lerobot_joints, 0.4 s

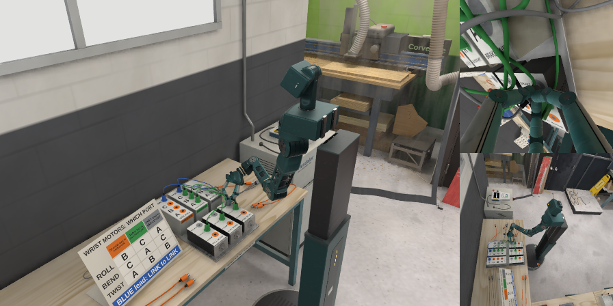R joints 30 16 84 68 -95 136, 451 -11 105, -10 64 -76, -80 -51 -32, 1, tips 0 -12 151, 0 0 145, -12 7 151. Torso joints 752. Base. Camera -559 1183 1252, 56 -67 -48, -78 -63 -2
{"j1.pos": 30.0, "j2.pos": 15.6, "j3.pos": 84.4, "j4.pos": 68.3, "j5.pos": -95.2, "j6.pos": 135.8, "grip.pos": 0, "thumb_x.pos": 0.0, "thumb_y.pos": -12.0, "thumb_z.pos": 150.6, "index_x.pos": 0.0, "index_y.pos": 0.0, "index_z.pos": 144.8, "middle_x.pos": -11.8, "middle_y.pos": 6.8, "middle_z.pos": 151.1, "t1.pos": 752.2, "forward.pos": 0.0, "left.pos": 0.0, "turn_left.pos": 0.0}

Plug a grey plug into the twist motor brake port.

{"j1.pos": 29.8, "j2.pos": 15.3, "j3.pos": 83.7, "j4.pos": 67.9, "j5.pos": -94.6, "j6.pos": 134.9, "grip.pos": 2, "thumb_x.pos": 0.0, "thumb_y.pos": 5.2, "thumb_z.pos": 141.0, "index_x.pos": -9.6, "index_y.pos": -5.8, "index_z.pos": 137.2, "middle_x.pos": 11.1, "middle_y.pos": -6.1, "middle_z.pos": 135.0, "t1.pos": 751.9, "forward.pos": -0.1, "left.pos": 0.0, "turn_left.pos": 0.0}
